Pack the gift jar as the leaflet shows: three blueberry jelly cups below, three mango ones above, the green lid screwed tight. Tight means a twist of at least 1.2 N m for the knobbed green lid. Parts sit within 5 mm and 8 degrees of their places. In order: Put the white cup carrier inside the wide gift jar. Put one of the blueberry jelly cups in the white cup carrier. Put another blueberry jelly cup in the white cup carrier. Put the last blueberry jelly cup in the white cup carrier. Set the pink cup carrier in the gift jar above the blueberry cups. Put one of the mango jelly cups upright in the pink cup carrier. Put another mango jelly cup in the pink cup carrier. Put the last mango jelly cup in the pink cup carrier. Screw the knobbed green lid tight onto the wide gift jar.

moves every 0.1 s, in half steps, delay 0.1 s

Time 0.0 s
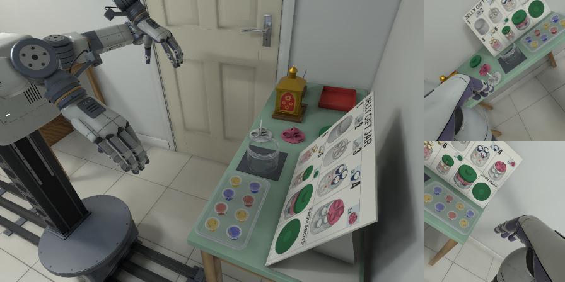C538 R441587352500600500590500457096t515488623i521606624m504606625r487607622l472604602e351548314 L447580463500600500409500543096t515512623i521394624m504394625r487393622l472396602e409573544

hold
Lm500502500
Li498500500m500519499r500511501l500502501
Li496500500m500544485r500542494l502524507
Li495500500m501554462r502563467l506554496
Lm502539457r503549448l507560468
Li498500500m502516470r502521458l505536455
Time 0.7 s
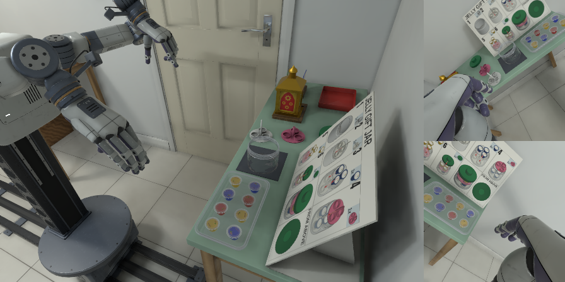C538 R441587352500600500590500457096t515488623i521606624m504606625r487607622l472604602e351548314 L447580463500600500409500543073t515512623i516396624m505453590r489458589l477452596e409573544

Lm501504488l501510466
Lm500501494
Lm500500496r500500498l500499495
Rm500498500 Lr500500498l500499497
Ri498500500m500481499r500489501l500498501 Lr500500498l501500498
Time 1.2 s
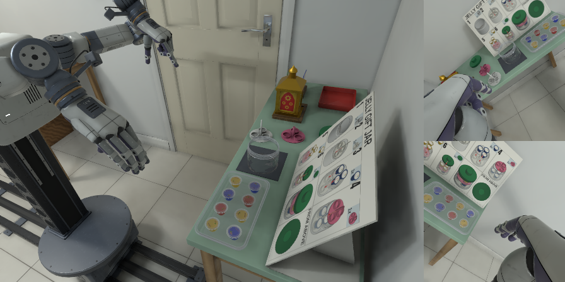C538 R441587352500600500590500457096t515488623i521606624m504606625r487607622l472604602e351548314 L447580463500600500409500543072t515512623i515394624m506456575r490460569l478461561e409573544

Ri496500500m500456485r500458494l502476507 Lr500500498l501500499
Ri495500500m502446462r502437467l506446496
Rm502461457r503451448l507440468
Ri498500500m502484470r502479458l505463455 Lr500499499
Rl501490466
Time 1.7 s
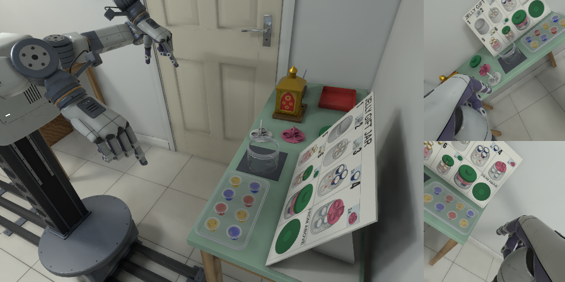C538 R441587352500600500590500457071t515488623i516604624m506544581r490539574l479538576e351548314 L447580463500600500409500543072t515512623i515394624m506456575r490460567l479461560e409573544

Rm500499494
Rm500500496r500500498l500502495
Rr500500498l500501497 B503500500
Rr500500498l501500498 B511500500
Rr500500498 B523500500
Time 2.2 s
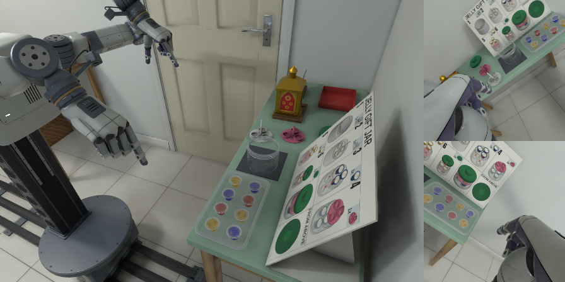C538 R442587351500600500590500457072t515488623i515606624m506544575r490539568l478539560e352548313 L447580463501600500409501543072t515512623i515394624m506456575r490460567l479461560e410573544

B534500500
B545500501
Rr500501499 B553500501
B558500501
B562500501
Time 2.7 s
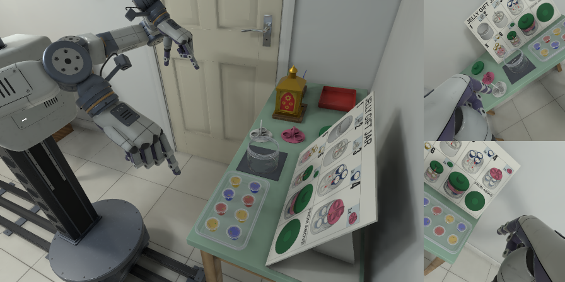C538 R465587341500600500590500457072t515488623i515606624m506544575r490540567l479539560e375548302 L470580452500600500409500542072t515512623i515394624m506456575r490460567l479461560e432573534

B566500501
B567500500
B566500500
B563500501
B557499501
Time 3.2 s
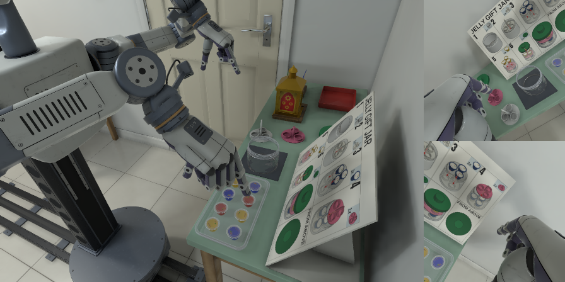C538 R498588326500600500590500457072t515488623i515606624m506544575r490540567l479539560e407548288 L502580437500600500409500542072t515512623i515394624m506456575r490460567l479461560e464573519

B549499501
B541500500
B531500500
B519500500
B508500501
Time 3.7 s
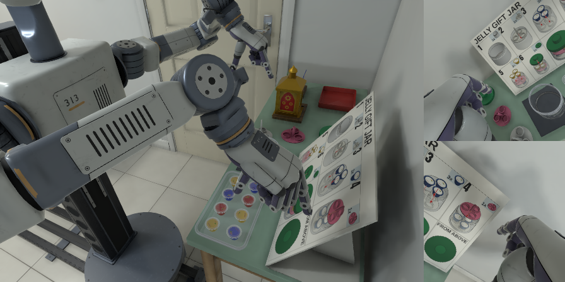C538 R516588317500600500591500458072t515488623i515606624m506544575r490540567l479539560e425548279 L521580429500600500409500542072t515512623i515394624m506456575r490460567l479461560e482573510

B501500510
B499500526
B500500543
B501500554
B501500555
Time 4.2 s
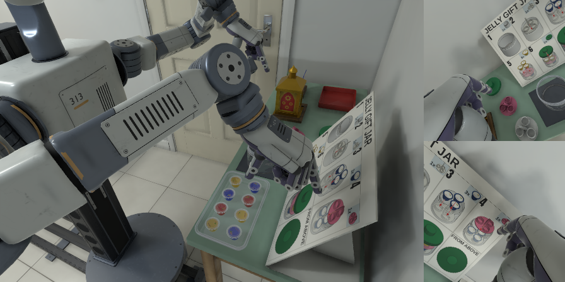C538 R525587333500600500595500468072t515488623i515606624m506544575r490540567l479539560e440548284 L517580444500600500405500531072t515512623i515394624m506456575r490460567l479461560e469573521

B500500549
B500500533
B500500515
hold
hold
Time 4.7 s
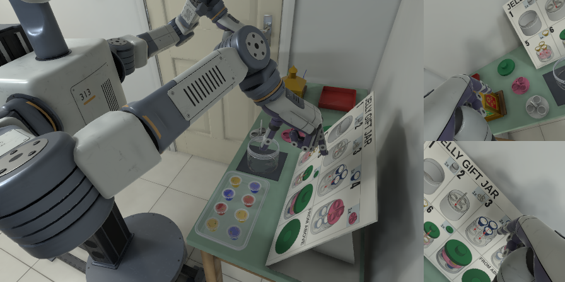C538 R531587348500600500598500478072t515488623i515606624m506544575r490540567l479539560e452548291 L512580458500600500402500521072t515512623i515394624m506456575r490460567l479461560e457573529

hold
hold
hold
hold
hold
R482510492496502500500t500511502i500489502 L509518493500506500500t500489502i500511502
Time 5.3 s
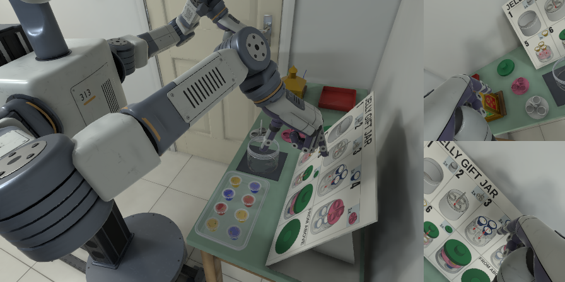C538 R531587348500600500598500478072t515488623i515606624m506544575r490540567l479539560e452548291 L512580458500600500402500521072t515512623i515394624m506456575r490460567l479461560e457573529

R463520485490506502500 L520538489500512500500
R444532479485508505500t500513501i500486501 L532560481500520500500t500487501i500514501
R437540476482510506500t500510500i500489500 L539570475500524500500t500490500i500511500
R432546471482510508500t500509499i500490499 L542580472500526500500t500491499i500510499
R432548471482512508500t500509499i500490499 L542580472500526500500t500491499i500510499
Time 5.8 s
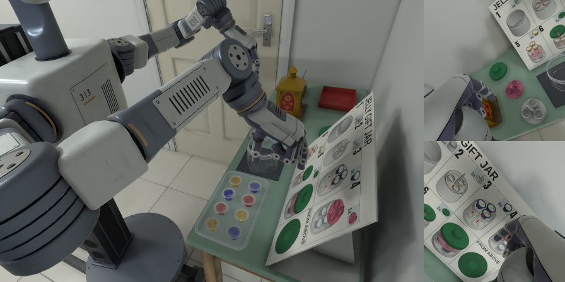C538 R520594343497599490596500472046t515505625i515587626m506544575r490540567l479539560e448548286 L518592453500600500406500535046t515495625i515413626m506456575r490460567l479461560e457577528

R430548471481512509500t500510500i500495500 L543580470498526499500t500490500i500512500
R429546472482510508500t500504500i500495500 L542578472498526499500t500489500i500512500
R428548470480510507500t500503500i500496500 L539580473501526498500t500490500i500511500
R431548469480512507500t500502500 L534578475501522498500t500491500i500505500
R434546470482512508500t500503500 L523578481500516500500t500496500i500501500
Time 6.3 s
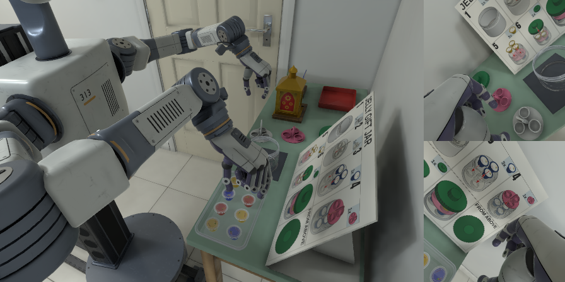C538 R502606335490596475593500464031t515514624i515577625m506544575r490540567l479539560e444550282 L528612447500600501416500555022t515480624i515430625m506456574r490460567l479461560e462585524

R443538476484510506500t500505500i500494500m500500499r500500499l500501499 L513572490498508499500t501493498i501509498m500500499r500500499l500500499
R453530483487506505500t500502500i499500500m500500499l500501500 L506560496498504499500t500497500i500502500m500500499l500500499
R465522490490504504500m501500500e500490504 L502544501t500492498i500507498r500500499
R483512495i500503500m500500501 L501522503t501482495i502516495m500500497r500500497l500500498e497498503
Ri500501500 Lt500498500i500502500m500500501r500499500l500500501
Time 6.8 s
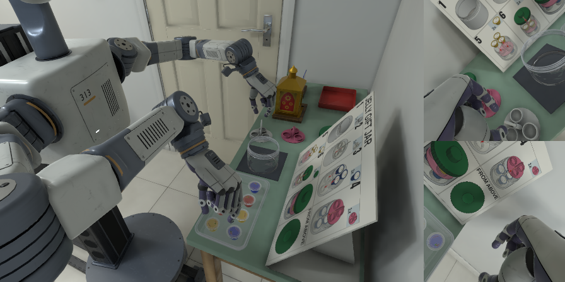C538 R490613330484592465591499458027t515518624i515576625m507544574r490540566l479540560e444550282 L531627445500600500420500560008t516470623i516438624m506456573r490460566l479461559e461589524

L500498500t500495499i500504499m500500499r500500499l500500499
Lt499511503i498488503m500500502r500500502l500500502
R500500500
L500504500t500511502i499488502
L499510502t500506501
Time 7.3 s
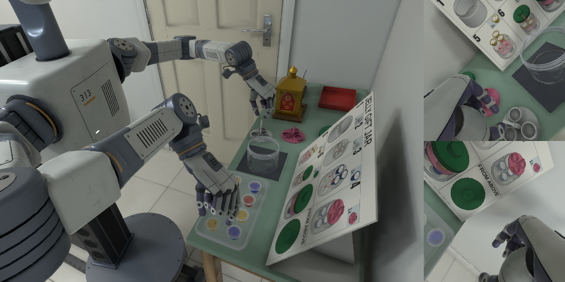C538 R490614330484592465591499458028t515517624i515576625m506544575r490540566l479540560e444550282 L531627445500600500420500560012t515472624i515434625m506456574r490460566l478461560e461588524

L499516502
L499520502
L500524500503500499500
L500524500
L500520500
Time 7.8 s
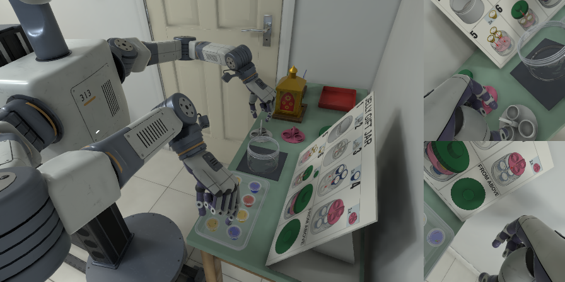C538 R490614330484592465591499458028t515517624i515576625m506544575r490540566l479540560e444550282 L531631445500600501420500560019t515477625i515429625m506456574r490460566l478461560e460590524

L499514502
L500510500
hold
hold
hold
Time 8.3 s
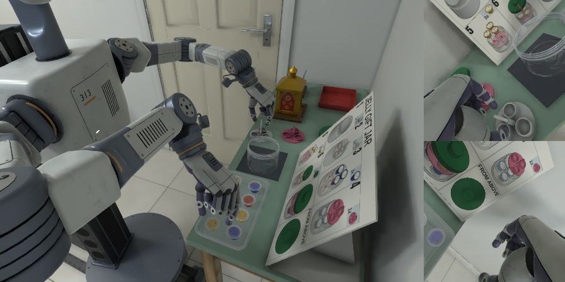C538 R490614330484592465591499458028t515517624i515576625m506544575r490540566l479540560e444550282 L531634445500600501420500560019t515477625i515429625m506456574r490460566l478461560e460590524

L502498501t500493500i500504500
hold
Lt500494500i500504500
Lt500495500i500504500
Lt500496500i500504500
Lt500495500i500504500
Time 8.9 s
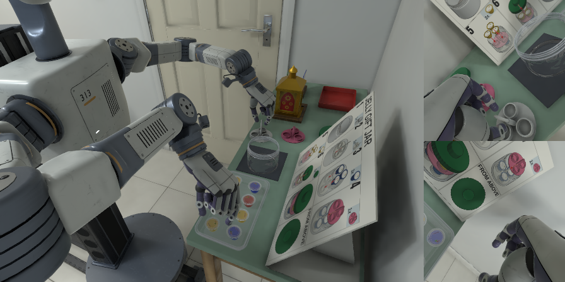C538 R490614330484592465591499458028t515517624i515576625m506544575r490540566l479540560e444550282 L531634445500600501420500560008t515468625i515435625m506457574r490460566l478461560e460590524

Lt500495500i500504500
Lt499495500i500505500
Lt499495500i500505500
Lt500495500i501505500
Lt500495500i500505500
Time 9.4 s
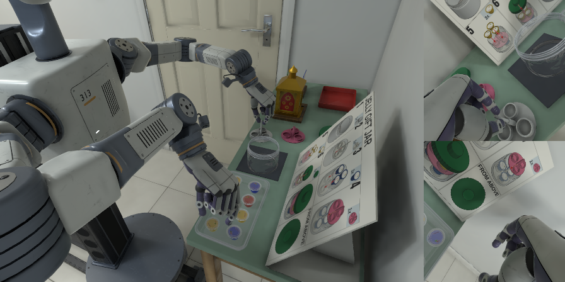C538 R490614330484592465591499458028t515517624i515576625m506544575r490540566l479540560e444550282 L531634445500600501420500560000t515461625i516442626m506457574r490460566l478461560e460590524

Lt500498499i500502499
Lt501492497i501507497m500500499r500500499l501500499
Lt502485494i503513495m500500497r500500497l501500497
Lt502482493i503516494
Lm500500497r500500497l501500497
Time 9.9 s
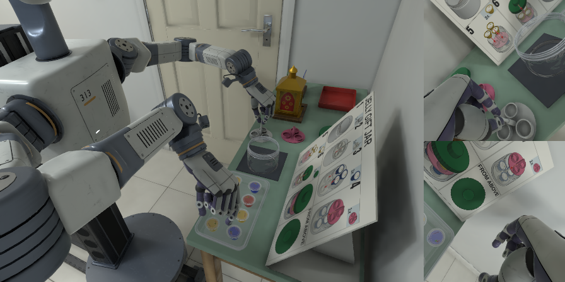C538 R490614330484592465591499458028t515517624i515576625m506544575r490540566l479540560e444550282 L531634445500600501420500560000t515459624i517444625m506456572r490460564l479461558e460590524

Li502516493m500500497r500500497l501500497
Lm500500497r500500497
Lt503483493m500500497r500500497l500500498
Li502515494m500500497r500500497l500500498
L502496501t503487495i501511496m500500497l500500498
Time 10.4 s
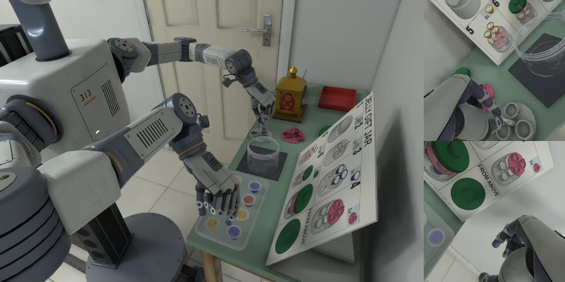C538 R490614330484592465591499458028t515517624i515576625m506544575r490540566l479540560e444550282 L531634445500600501420500560000t514458624i517444625m506456568r490460560l479461554e460590524

L500480500t503493498i500506498m500500497r500499498l500499498
L501458498
L499434497497500501500m500499498l500499499
L499420493497496501500t502491497r499499499l500499499
L498416484499488502500i501508497
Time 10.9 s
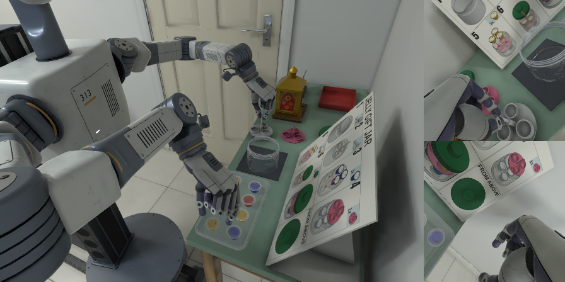C538 R490614330484592465591499458028t515517624i515576625m506544575r490540566l479540560e444550282 L531625445500600500420500559000t515459624i516443625m507455564r490459557l479460552e461588524

L495420470499478502500r500499499l500499499
L495434461502472501500m500500499r500499499
L494450456502468501500t502489496i502509497
L495468455500466500500t502488495i502511496r500499499
L495482455500466500500t502486495i502513495
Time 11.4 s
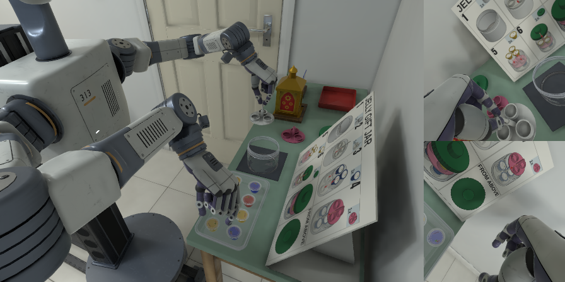C538 R490614330484592465591499458028t515517624i515576625m506544575r490540566l479540560e444550282 L530608437500600500409500541000t515459624i516443625m507455563r490458556l478458551e472587516

L495492455500466500500t502486495i502514495
L495498455500466500500
L493500454500466500500t502485494i502515494
L493500454502466501500t502484494i502516494e544500441
L495500455502466501500i503516494
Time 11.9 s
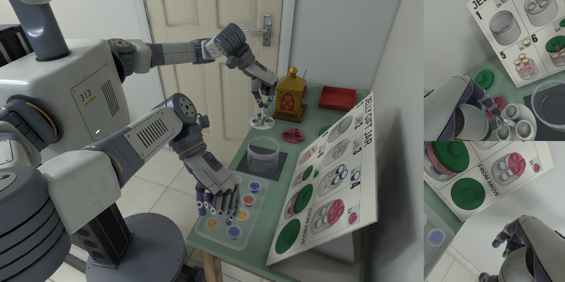C538 R490614330484592465591499458028t515518624i515576625m506544575r490540566l479540560e444550282 L529607426500600499401500513000t515458624i516444625m507455563r490457556l478458551e483589502

L497500455502466501500
L497502455500466500500e537490437
L495502455500466500500e535476441
L495500455501466498500e534468440
L493500454502466501500e531468435
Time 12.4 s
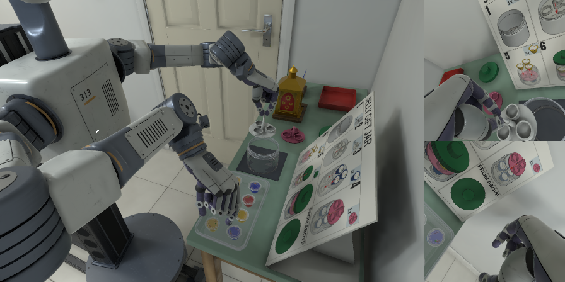C538 R490614330484592465591499458028t515517624i515576625m506544575r490540566l479540560e444550282 L527607414500600499401500483000t515458624i517444625m507455562r490457556l478458551e492585487

L494502456502468501500e527468440
L497504462500472500500e522468448
L498512473500480500500e513478469
L497516486500488500500
L498516495
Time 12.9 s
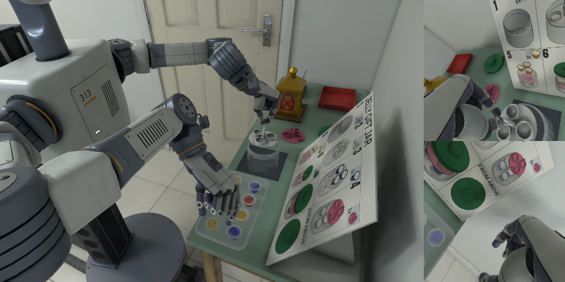C538 R490614330484592465591499458028t515517624i515576625m506544575r490540566l479540560e444550282 L526609406500600500408500461000t515458624i517444625m507455562r490457556l478458551e496579476

hold
Lt503484494i502516493
hold
hold
Le500490504
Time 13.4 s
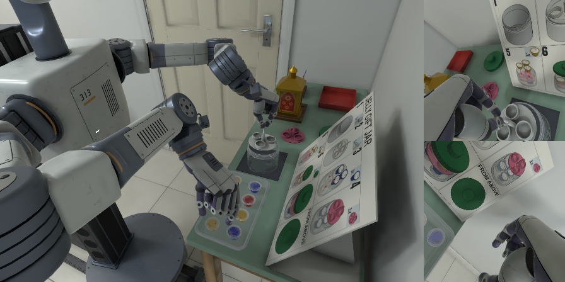C538 R490614330484592465591499458028t515517624i515576625m506544575r490540566l479540560e444550282 L526610405500600500408500460000t515459624i516444625m507455562r490457556l478458551e496580476

L500500500502498496500
L498502499501496492500e502480501
L496504498502494490500
L496506498502494490500e502482494
R500500500 L497508497504494491500
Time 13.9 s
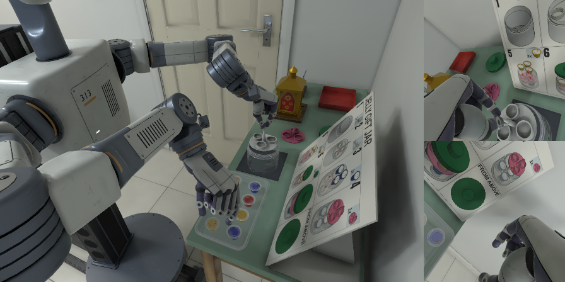C538 R490614330484592465591499458028t515517624i515576625m506544575r490540566l479540560e444550282 L526611405505600501410505458000t515459624i516444625m507455562r490457556l478458551e497576476

L498512499503494493500e502486494
L500514500
L500512500501496498500e501490498
L502514501
L502512501500498500500e501490498
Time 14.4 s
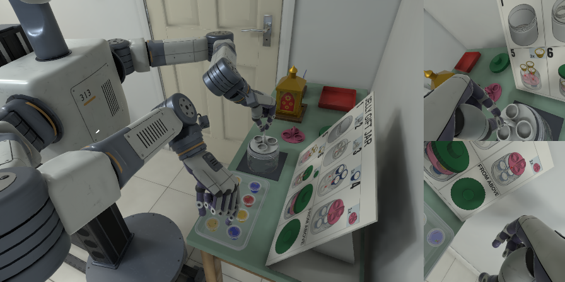C538 R490613330484592465591499458028t515517624i515576625m506544575r490540566l479540560e444550282 L526613405509600503412510454000t515459624i516444625m507455562r490457556l478458551e497574475

L502516501
L502512501500498500500e501488498
R500498500500502500500 L500510500
L498510499500498500500e501488498
R500500500 L498514499t504483493i503515494
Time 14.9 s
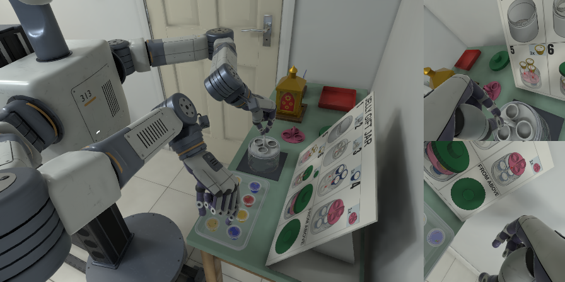C538 R489614330484592465590500457028t515517624i515576625m506544575r490540566l479540560e444550282 L526617405509600503412510453000t515459624i516444625m507455562r490457556l478458551e497572475

L501514498e501490498
L500514500
L500512500e502490501
L499512502
Re500502500 L499510502e500488500
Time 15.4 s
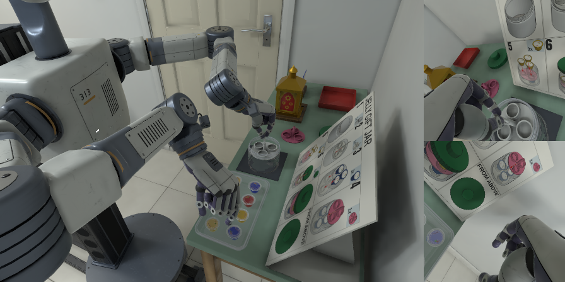C538 R490614330484592465590500457028t515517624i515576625m506544575r490540566l479540560e444550282 L526620405509600504413510452000t516458624i517444625m507455562r490457556l478458551e497570474

L500510500
L500510500e500488500
L500512500
L500512500e500490500
L501512498
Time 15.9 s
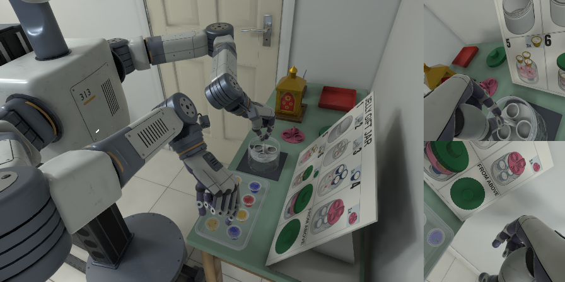C538 R490614330484592465590499457028t515517624i515576625m506544575r490540566l479540560e444550282 L526623405509600504413510452000t516458624i517444625m507455562r490457556l478458551e497569474

L501512498
L500512500
L500514500
L500512500
L500512500
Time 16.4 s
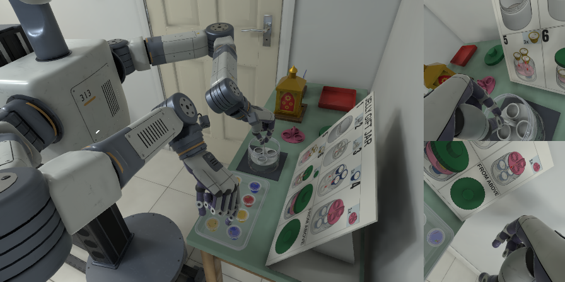C538 R490614330484592465590500457028t515517624i515576625m506544575r490540566l479540560e444550282 L526626405509600504413510452000t516458624i517444625m507455562r490457556l478458551e497570474

L500512500
L500512500
L500512500
L500512500
L499514502
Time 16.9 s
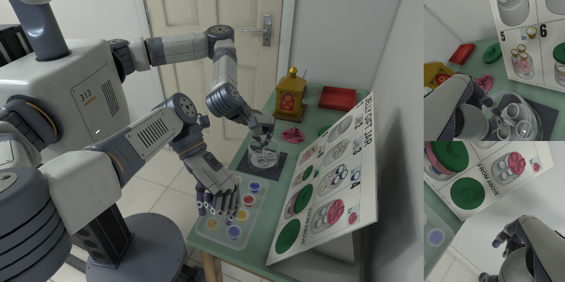C538 R490614330484592465590500457028t515517624i515576625m506544575r490540566l479540560e444550282 L526629405509600504413510452000t516458624i517444625m507455562r490457556l478458551e498571473

L499514502
L499514502
L500512500e500502500
L500512500
L500512500
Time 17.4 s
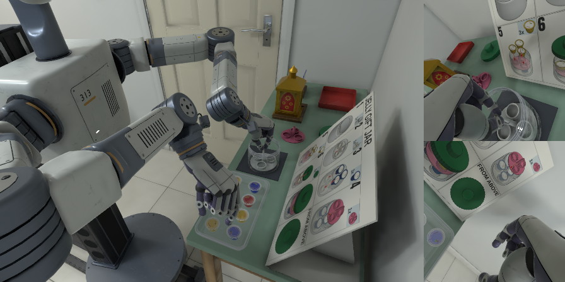C538 R490613330484592465590499457028t515518624i515576625m506544575r490540566l479540560e444550282 L526632405509600504413510452000t516458624i517444625m507455562r490457556l478458551e497572473

L500512500
L500500500
hold
Lt504485494
hold
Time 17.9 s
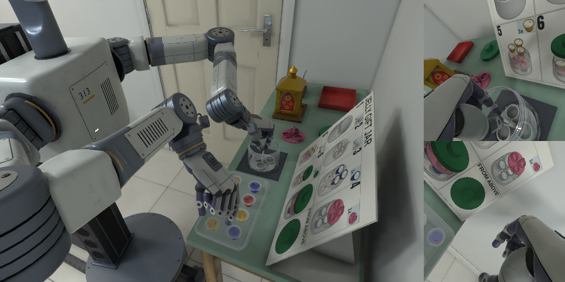C538 R490614330484592465590500457028t515517624i515576625m506544575r490540566l479540560e444550282 L526633405509600504413510452000t516458624i517444625m507455562r490457556l478458551e497573473

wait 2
Lt503489496i501512495
Lt501497499i500504499
Lt500501500i500499500
Lt500503500i500497500
Lt500506500i500495500m500500501r500500501
Lt500514500i499489500m500500502r500503503l500501501
Lt500511500i499492500m500501507r500502506l500502505
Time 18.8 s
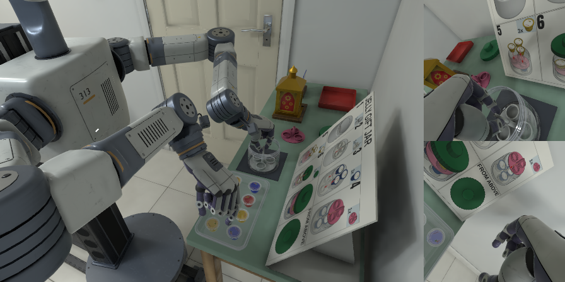C538 R490614330484592465590500457028t515517624i515576625m506544575r490540566l479540560e444550282 L526633405509600504413510452005t516466624i517437625m507455563r490458557l478459551e497573473

Li499497500m500500506r500501504l500501504
Li499501500m500500506r500500502l501501506
Lt499501500m500500505r500499504
Lm500501504l501501504
Lm500500502l500500502
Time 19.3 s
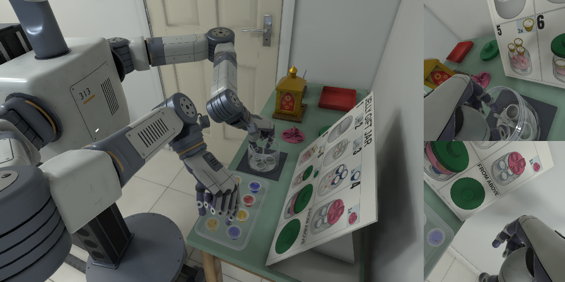C538 R490614330484592465590500457028t515517624i515576625m506544575r490540566l479540560e444550282 L526633405509600504413510452013t515473624i515434625m507456573r490459564l479461559e497573473

Lm500500501r500500502
Lr500501501
hold
Rt500499500i500501500 Lr500501501
R502502501t500497500i500502500 L500486500
R505506504i500502500 L498464499
R506510507 L506444502500504500500
R507514509 L513436510499512502500
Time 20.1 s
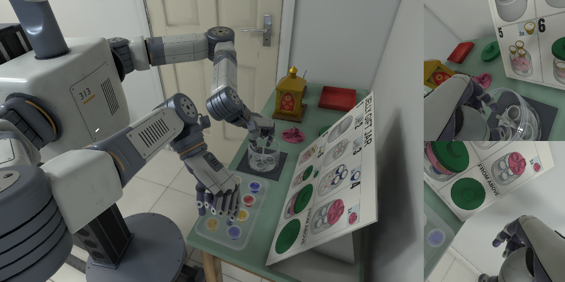C538 R490614330484592465590500457031t515515624i515578625m506544575r490540566l479540560e445550283 L526628405509600504412510453013t515473624i515434625m507456574r490460566l479461560e497570474

R509516510 L521446517499522502500
R509518510 L524468525500528504500e484474550
R509518510 L525486528500532504500
R509518510 L525494528500534504500
R509516510497500501500 L525496528498534504500
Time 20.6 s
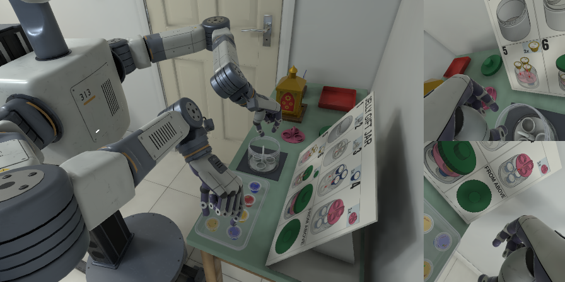C538 R492618333484592465590500457031t515515624i515578625m506544575r490540566l479540560e448553285 L531619410507600502404507472013t515473624i515434625m507456574r490460566l479461560e493565486

R509516510 L527496529498532504500
R511516511 L529496529498532504500
R511516511 L530494528500532504500e476494546
R509516510 L530494528500532504500
R510516508 L530494528499534502500
